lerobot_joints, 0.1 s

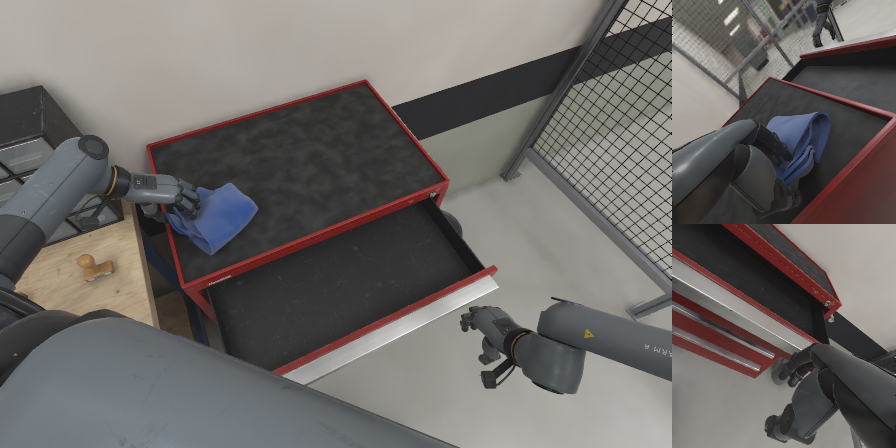R joints 46 63 -95 101 -164 26 -114, 393 -193 901, -7 -6 -100, 86 51 -9, 51, tips 17 13 123, 27 81 125, 6 81 125, -16 82 121. L joints -14 52 10 86 93 -66 -79, 410 506 1004, 10 -1 -100, -60 79 -6, 41, tips 17 -17 124, 26 -73 127, 6 -75 126, -15 -74 122. Torso joints 923. Camera 115 24 1663, 50 18 -84, 34 -94 0
{"right_j1.pos": 46.2, "right_j2.pos": 62.8, "right_j3.pos": -95.3, "right_j4.pos": 101.1, "right_j5.pos": -163.7, "right_j6.pos": 25.8, "right_j7.pos": -114.3, "right_grip.pos": 54, "right_thumb_x.pos": 17.0, "right_thumb_y.pos": 13.0, "right_thumb_z.pos": 123.2, "right_index_x.pos": 26.6, "right_index_y.pos": 80.6, "right_index_z.pos": 124.7, "right_middle_x.pos": 5.6, "right_middle_y.pos": 81.4, "right_middle_z.pos": 124.7, "right_ring_x.pos": -15.7, "right_ring_y.pos": 81.6, "right_ring_z.pos": 121.2, "left_j1.pos": -14.0, "left_j2.pos": 52.0, "left_j3.pos": 10.1, "left_j4.pos": 86.2, "left_j5.pos": 92.7, "left_j6.pos": -65.6, "left_j7.pos": -78.6, "left_grip.pos": 42, "left_thumb_x.pos": 16.7, "left_thumb_y.pos": -17.2, "left_thumb_z.pos": 124.0, "left_index_x.pos": 25.9, "left_index_y.pos": -73.1, "left_index_z.pos": 126.7, "left_middle_x.pos": 5.6, "left_middle_y.pos": -75.2, "left_middle_z.pos": 126.0, "left_ring_x.pos": -15.0, "left_ring_y.pos": -74.4, "left_ring_z.pos": 121.9, "t1.pos": 922.6}

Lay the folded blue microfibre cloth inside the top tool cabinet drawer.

{"right_j1.pos": 46.2, "right_j2.pos": 62.8, "right_j3.pos": -95.3, "right_j4.pos": 101.1, "right_j5.pos": -163.7, "right_j6.pos": 25.8, "right_j7.pos": -114.3, "right_grip.pos": 53, "right_thumb_x.pos": 17.1, "right_thumb_y.pos": 12.8, "right_thumb_z.pos": 123.2, "right_index_x.pos": 27.0, "right_index_y.pos": 80.3, "right_index_z.pos": 124.7, "right_middle_x.pos": 5.6, "right_middle_y.pos": 81.9, "right_middle_z.pos": 124.7, "right_ring_x.pos": -16.1, "right_ring_y.pos": 81.3, "right_ring_z.pos": 121.2, "left_j1.pos": -14.1, "left_j2.pos": 52.2, "left_j3.pos": 10.5, "left_j4.pos": 85.7, "left_j5.pos": 93.1, "left_j6.pos": -66.1, "left_j7.pos": -79.2, "left_grip.pos": 62, "left_thumb_x.pos": 17.4, "left_thumb_y.pos": -9.9, "left_thumb_z.pos": 123.7, "left_index_x.pos": 27.9, "left_index_y.pos": -90.1, "left_index_z.pos": 120.8, "left_middle_x.pos": 5.6, "left_middle_y.pos": -83.4, "left_middle_z.pos": 124.4, "left_ring_x.pos": -16.0, "left_ring_y.pos": -82.4, "left_ring_z.pos": 120.9, "t1.pos": 922.6}
